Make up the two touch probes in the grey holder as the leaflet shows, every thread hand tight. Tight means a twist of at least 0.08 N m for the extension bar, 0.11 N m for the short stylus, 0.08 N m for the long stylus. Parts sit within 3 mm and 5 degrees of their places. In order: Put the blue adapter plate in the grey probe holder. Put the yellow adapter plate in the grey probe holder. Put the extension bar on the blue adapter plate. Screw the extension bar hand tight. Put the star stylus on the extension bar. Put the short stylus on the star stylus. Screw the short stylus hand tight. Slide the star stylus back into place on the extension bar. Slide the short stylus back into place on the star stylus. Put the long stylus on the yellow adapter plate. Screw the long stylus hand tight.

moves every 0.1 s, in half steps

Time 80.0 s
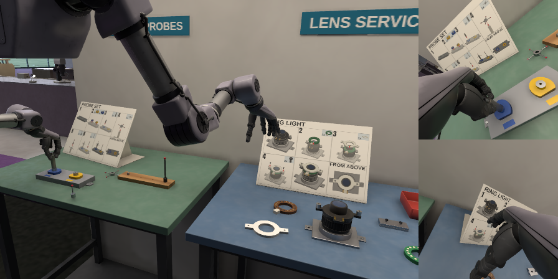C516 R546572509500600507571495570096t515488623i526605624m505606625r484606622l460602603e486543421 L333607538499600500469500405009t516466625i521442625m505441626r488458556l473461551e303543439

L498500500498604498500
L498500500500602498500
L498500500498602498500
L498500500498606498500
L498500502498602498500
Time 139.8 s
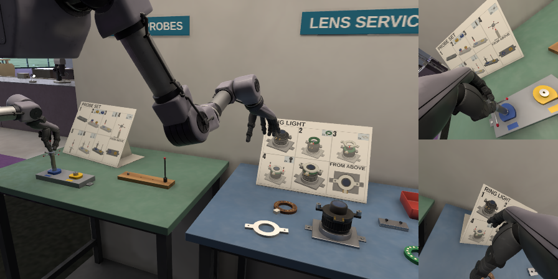C516 R546571509500600507571495570096t515488623i526605624m505606625r484606622l460602603e486543421 L333598538499600500475499403006t516464624i521446625m505441625r488459557l473462553e300540439

L498500500500608498500
L496500500498606498500t499486495r500499499l500499499
L496500500498608498500
L498500500498608498500
L498500502498610498500
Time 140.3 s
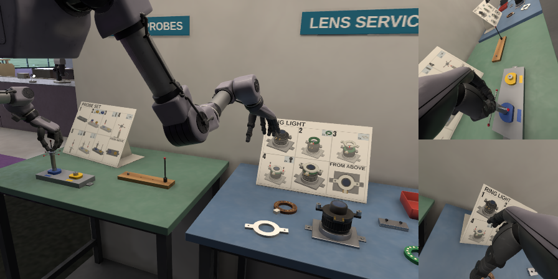C516 R546572509500600507571495570096t515488623i526605624m505606625r484606622l460602603e486543421 L333598538498600501403499476005t516464624i521446624m505441625r488457556l472461551e290531458

L498500502498604498500
L500500502496596498500
L500500500496576500500
L502500500498548500500t499490496i500504498m500507497l500499500
L500500498498512500500t500497499i500501499m500502499
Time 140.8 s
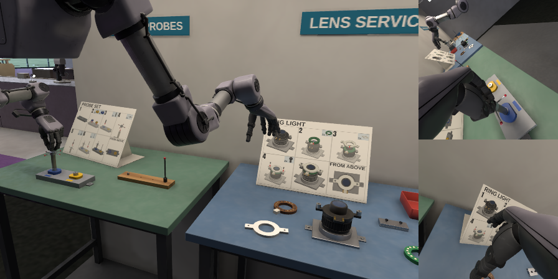C516 R546571509500600507571495570096t515488623i526605624m505606625r484606622l460602603e486543421 L333597538500600501412500547006t516464623i521446624m505441625r488457556l472460551e305536474

L500500500498478502500t500501500i500499500m500499500l500501500
L500500500500442502500l500501500
L500502498500416500500i500499500
L500502498500400500500t500501500i500499500m500499500
L502500500500396500500t500503500i500496500m500497500
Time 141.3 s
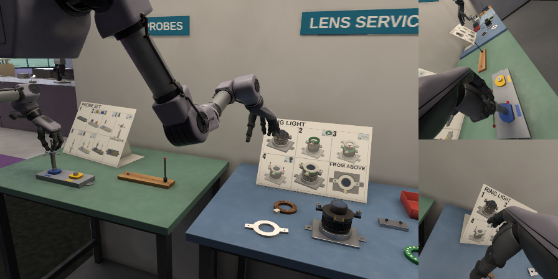C516 R546572509500600507571495570096t515488623i526605624m505606625r484606622l460602603e486543421 L332598538499600500400499504009t515466624i521444624m505439625r488457556l472461551e294532463

L504500500502394498500t500506500i501491501m500494500r500501503l500501502
L502500500504392498500i501490501m500496500r500501505l500501504
L504500500504392498500r500501505l500502505
L506498502502392500500i500498500r500501506l500501505
L504500502502392500500t500500501r500501505l500500504
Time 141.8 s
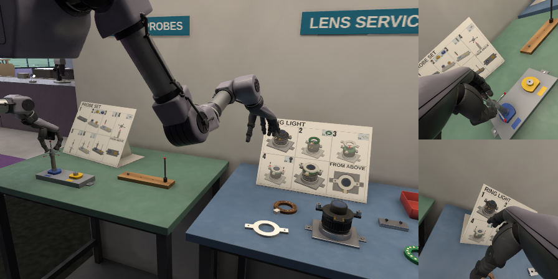C516 R546572509500600507571495570096t515488623i526605624m505606625r484606622l460602603e486543421 L333598538500600499440499420023t515472624i522434625m505434625r488459561l473463556e294537443

L502500502502394502500r500501504l500500503
L500500502502390502500
L500500504502392502500
L500500502502390504500
L502500502500390504500t500497500i500501500m500501500
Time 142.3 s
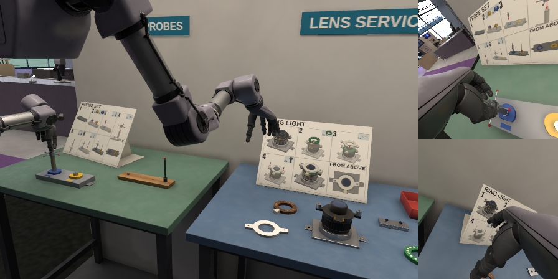C516 R546572509500600507571495570096t515488623i526605624m505606625r484606622l460602603e486543421 L333598539501600500542499409023t515472625i522434625m505434625r489460566l473463559e323550437

L502500502500396502500t500494500i500504500m500505500
L500500502500402502500t500494500i500504500
L500498500498426504500t500494500i500505500m500505500
L500498500498452502500t500494500i500505500m500505500
L500500500498476502500t500498499i500505500m500502500
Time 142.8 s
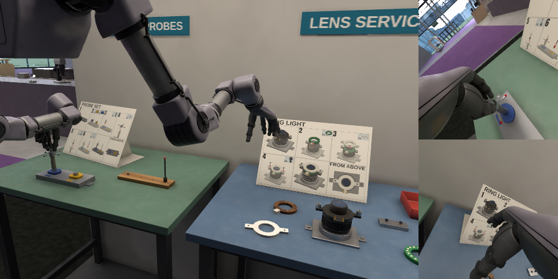C516 R546571509500600507571495570096t515488623i526605624m505606625r484606622l460602603e486543421 L333597539500600500591500458012t515466625i522439625m505439626r489460566l473463559e340553448

Lt500500499i500505500m500500499
L500500500i500505500
L500500500500500500500t500494499i500501499m500503499
L500500500500502500500t501488497i500503498m500506498r500500498l500499498
L500502500500514500500t501487496i500503498m500506498r500500497l500500497
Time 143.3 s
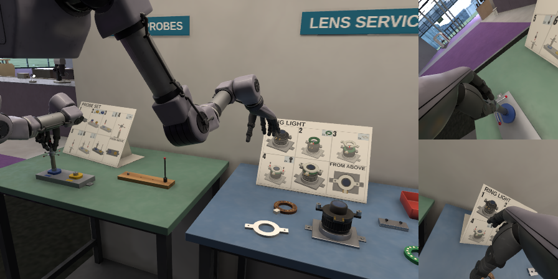C516 R546571509500600507571495570096t515488623i526605624m505606625r484606622l460602603e486543421 L333597539500600500593500464008t515465625i521443625m505439625r489460565l473462559e341553449

L498502500500532500500t501487495i500505498m500507497r500500497
L498500498500560500500t501488496r500500497l500500498
L500502498500584500500t501487496i500505498m500508497r500500497l500500498
L500502498500600500500t501485495i500506498m500509497r500500497l500500498
L500500498500604498500t501483494m500509496r500499497l500500498
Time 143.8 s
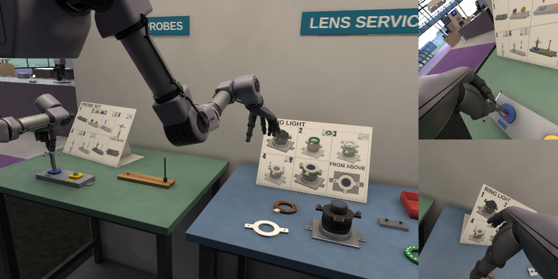C516 R546571509500600507571495570096t515488623i526605624m505606625r484606622l460602603e486543421 L333598539499600499557500418006t516463624i521444624m505440625r489460560l473462555e329552439

L500500496500606498500r500499497l500499498
L500502496500606498500m500509496l500499498
L498502498500608498500r500499498l500499498
L498500498500606498500
L496500498500608498500
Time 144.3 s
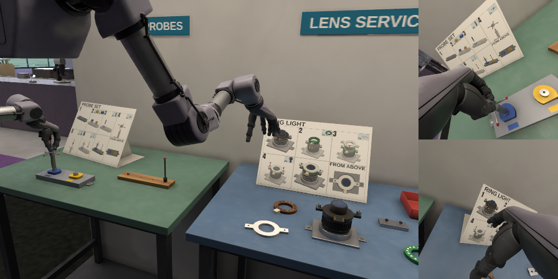C516 R546571509500600507571495570096t515488623i526605624m505606625r484606622l460602603e486543421 L333598538499600500474499403005t516463624i521445624m505440625r488458557l473461552e300541439

L498502498500608496500t500484494r500499499l500499499
L496502500498606496500
L496500500498606498500
L498500500498608498500
L500500502498608498500
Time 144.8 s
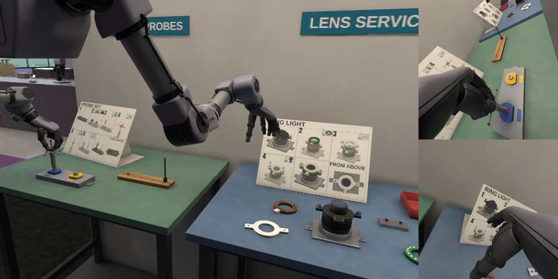C516 R546572509500600507571495570096t515488623i526605624m505606625r484606622l460602603e486543421 L332598538499600501403499475005t516463624i521445624m505440625r488457555l472460551e290531458

L500500502498604498500
L500500500498600498500
L500500500496578500500
L502500502496550500500t499488496i500504498m500508497
L500500500498512502500t500496499i500501500m500503499
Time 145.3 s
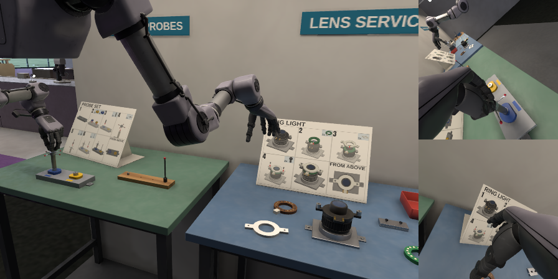C516 R546571509500600507571495570096t515488623i526605624m505606625r484606622l460602603e486543421 L333598538501600500412500547005t516463624i521445624m505440625r488457555l472460551e306536474

L500500500500478502500t500501500i500499500m500499500
L500502498500442502500
L500502498500416500500i500499500
L500502498500402498500t500500499i500499500m500499500
L502500500500394498500t500502500i500496500m500497500
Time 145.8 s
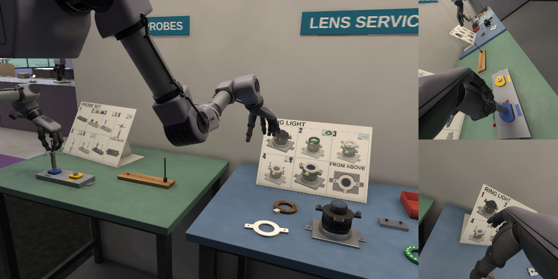C516 R546572509500600507571495570096t515488623i526605624m505606625r484606622l460602603e486543421 L332598538499600500400499496010t516465624i521443625m505438625r488457555l472460551e294532463

L504500500502390498500t500507500i501492500m500494499r500501503l500501502
L504500500502392500500i501492500r500501505l500501504
L504500500502390500500i500495501m500498500r500501506l500501505
L504500502502390500500m500501501r500501506l500501505
L504500502504390500500r500501505l500501504
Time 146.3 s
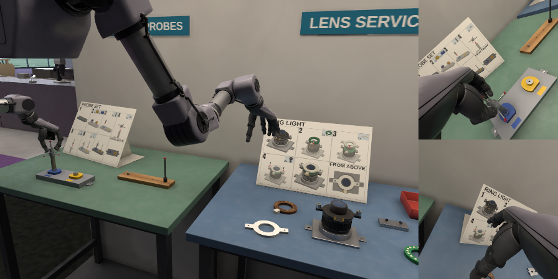C516 R546571509500600508571495570096t515488623i526605624m505606625r484606622l460602603e486543421 L333598538500600498448499415023t515472624i522434625m505433625r489459562l473462556e294537443

L502500502504390502500l500501503
L502500502502390502500r500501502
L502500504502392502500
L500500504500390502500
L500500502500392502500t500499500i500503500m500502500
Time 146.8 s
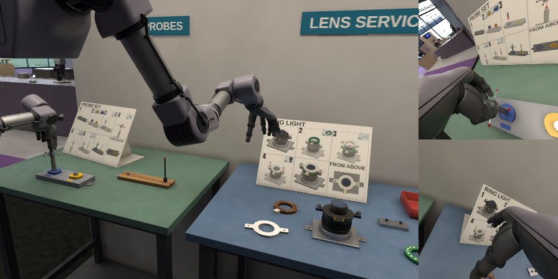C516 R546571509500600507571495570096t515488623i526605624m505606625r484606622l460602603e486543421 L333598539501600500542499409023t515472624i522434626m505434626r489460566l473463559e323550437

L500498502500396504500t500496500i499506500m500506500
L500500502500404504500
L502500502498426502500t499496501i499506500m500506500
L500498500498452502500t499497501i499506500m500506500
L500498500498474502500t500496500i499506500m500501500
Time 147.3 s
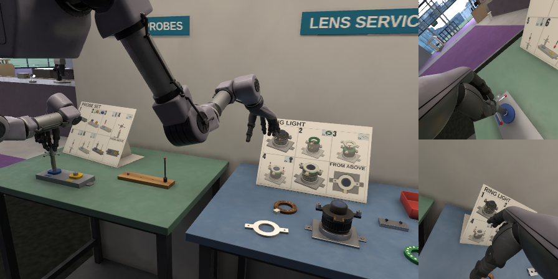C516 R546571509500600508571495570096t515488623i526605624m505606625r484606622l460602603e486543421 L333598539501600500591499458012t515468625i521441626m505440626r489460566l473463559e340553449

Lt500498499i499507499m500500499
Lt501493498i500503499m500505498
Lt501488497i500504498m500509497r500499498l500499498
L500500500500504500500t501486496i500504498m500509497r500500497l500500497
L500502498500516500500t501486496i500505498m500509496r500500497
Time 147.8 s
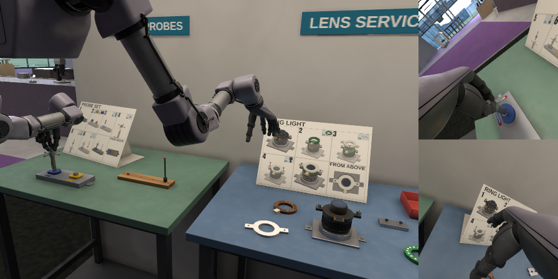C516 R546571509500600507571495570096t515488623i526605624m505606625r484606622l460602603e486543421 L333598539500600500593500464007t515466625i521446625m505441626r489460564l473462557e341553450

L500502498500532500500r500500497l500500498
L500502498500560500500r500500497l500500498
L500502498500584500500t501486496i500506498m500510496r500500497l500500498
L500502496500600500500t501484494m500511495r500499497l500499498
L500502496500604498500t500482494i499507497r500499497l500499498
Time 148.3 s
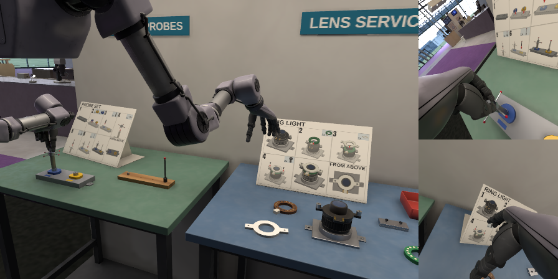C516 R546571509500600507571495570096t515488623i526605624m505606625r484606622l460602603e486543421 L333598539499600500565500424005t516465625i521447625m505442626r489460560l473462554e329552439

L500502496500608498500l500499498
L498502496500608498500r500499498l500499498
L498502498500608498500i500506498m500511495
L496502498500608498500
L496502498500610498500
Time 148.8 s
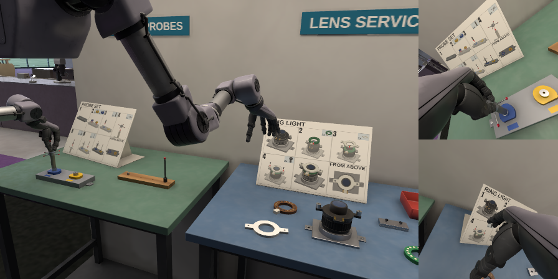C516 R546572509500600507571495570096t515488623i526605624m505606625r484606622l460602603e486543421 L333598538499600500465499406005t516465625i521447625m505442626r488458556l472461551e300541439

L496502498500608498500
L496502498498608498500
L496502500498606498500
L498502500498606498500
L498502500498606498500
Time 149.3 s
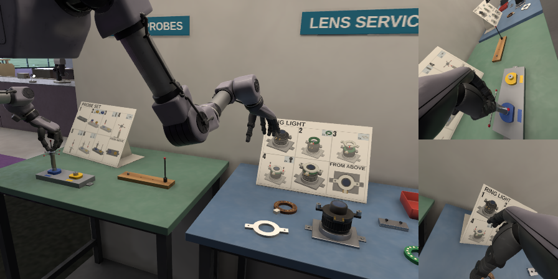C516 R546572509500600507571495570096t515488623i526605624m505606625r484606622l460602603e486543421 L333598538499600501403499475005t516465625i521447625m505442626r488458556l472461551e290531458

L498502500496604498500
L498502502496600498500
L500502500498576498500t499483494r500499499l500499499
L502502500498548500500t499487495i500504498m500509496
L500502498498512502500t500496499i500501500m500503499r500500501l500500501
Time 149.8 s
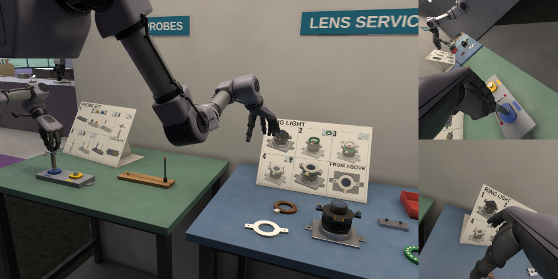C516 R546572509500600507571495570096t515488623i526605624m505606625r484606622l460602603e486543421 L332598538501600501412500547005t515465624i521447625m505442626r488457556l472460551e305536474

L500502500498476502500t501500500i500499500m500499500r500501501l500501501
L498502498498442502500t500501500
L500504498500416500500i500499500
L502502500500400500500t500501500i500498500m500500499
L502500500500396500500t500502500i500496500m500497500
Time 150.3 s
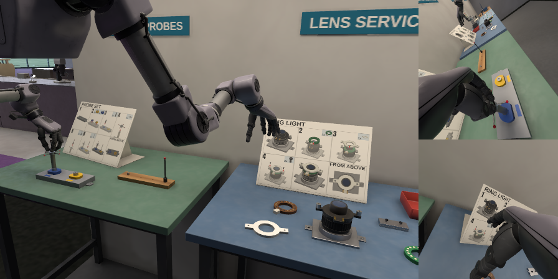C516 R546572509500600507571495570096t515488623i526605624m505606625r484606622l460602603e486543421 L333598538499600500400499496009t515467625i521446625m505440626r488458557l472461552e294533463

L502500500502390498500t500506499i501490500m500494499r500501503l500501502
L504500500502388498500t500506499i501488500m500493499r500501505l500501504
L504498500502390498500t500504500m500497499r500501505l500501505
L506498502502392500500t500501500i500497500r500501505l500501505
L502500502504390500500t500499500r500501504
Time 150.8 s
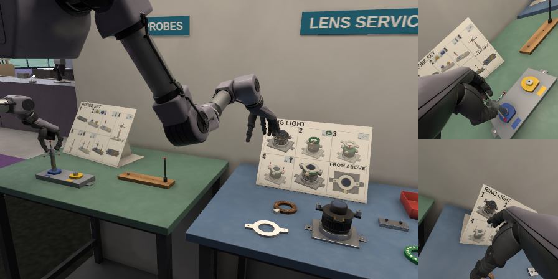C516 R546571509500600508571495570096t515488623i526605624m505606625r484606622l460602603e486543421 L333598538500600498448499415025t515473624i522433625m505434625r489460563l473462557e294537443

L502500502504390502500r500500503l500500502
L502500502502388502500r500500502
L502500504500388502500l500500501
L500500504500390502500
L500500502500390502500m500501500
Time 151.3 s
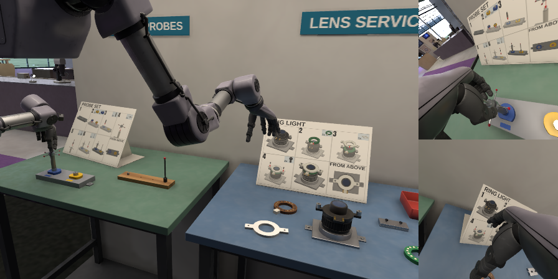C516 R546571509500600507571495570096t515488623i526605624m505606625r484606622l460602603e486543421 L333598539501600499542499409023t515472624i522434625m505434625r489460566l473463559e323550437

L500500502500394504500t500496500i500503500m500504500
L500498502500404504500
L500498502500426502500i500503500m500504500
L500498502500450502500t499497500i500503500m500504500
L500500500500474502500t499497500i500503500m500504500
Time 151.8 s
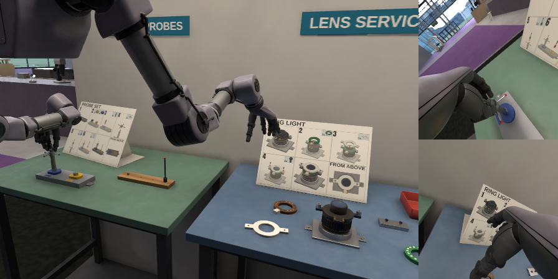C516 R546571509500600507571495570096t515488623i526605624m505606625r484606622l460602603e486543421 L333598539501600500591499458015t516468624i522437625m505438625r489460566l473463560e340553449

Lt500497500i500504500m500505500
Lt500499500i500504500m500499500
Lt500501500i500504500
L500500500498502500500i500504500
L500500500498514500500i500504500
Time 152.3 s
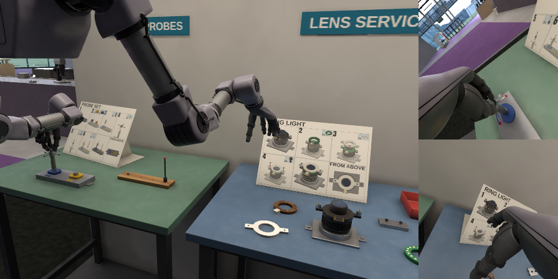C516 R546571509500600507571495570096t515488623i526605624m505606625r484606622l460602603e486543421 L333598539500600500593500464011t515467624i521443625m505439625r489460566l473463560e341553449

L500500500500532500500t500497499i500500499m500502499
L500502498500560500500t501492498i500502499m500504499r500500498l500500498
L500502498500584500500t501491498i500502499r500500497
L500500498500600500500t501492498i500504499m500505498r500500497l500500497
L500500496502606498500t500491497i500504498m500506497r500500497
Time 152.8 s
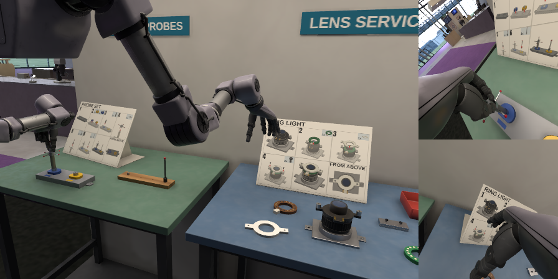C516 R546571509500600507571495570096t515488623i526605624m505606625r484606622l460602603e486543421 L333598539499600499559500419006t516464624i521445625m505440625r489460563l473463557e329552439

L500500496502610498500t499490497i500505498m500507497r500500497l500500498
L498498498500606498500t499489496m500507497r500500497l500500498
L498498498500608498500t499487496m500508497r500500497l500500498
L498500498500608498500r500499497l500500498
L498500498500608498500i500504499m500509496l500499498
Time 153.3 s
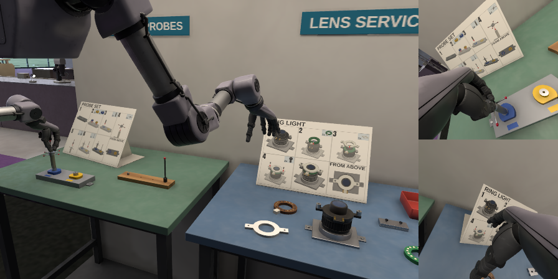C516 R546572509500600507571495570096t515488623i526605624m505606625r484606622l460602603e486543421 L333598538499600500465499406004t516463623i521446624m505440625r489460558l473463554e300541439

L498500500498606496500r500499498l500499498
L496500500498606496500
L496500500498606498500
L498500500498608498500r500498499l500499499
L500500502498608498500
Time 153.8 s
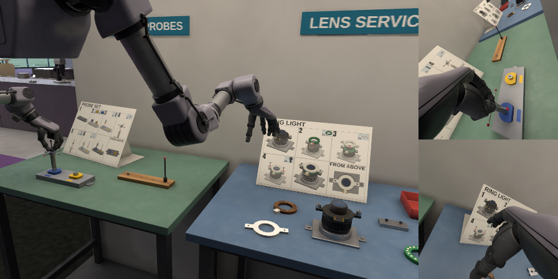C516 R546572509500600507571495570096t515488623i526605624m505606625r484606622l460602603e486543421 L333598538499600500403499475004t516463623i521447624m505440625r488458556l473461552e290531458

L500500502498606498500
L500500500498598498500
L500500500498574498500
L500500500496546500500t499491497i500503499m500507497l500499500
L500500500498512500500t499497499i500501500m500503499
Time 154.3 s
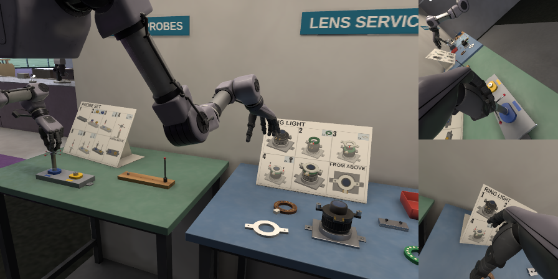C516 R546571509500600507571495570096t515488623i526605624m505606625r484606622l460602603e486543421 L332598538500600500411500546004t516463623i521447624m505440625r488457556l472460551e306536474

L502500500498478500500t500501500i500499500m500499500l500501500
L500502498498442502500l500501500
L500502500500416502500t500501500i500499500
L500500498500402500500i500498500m500499500
L502500500502396500500t500503500i500497500m500497500
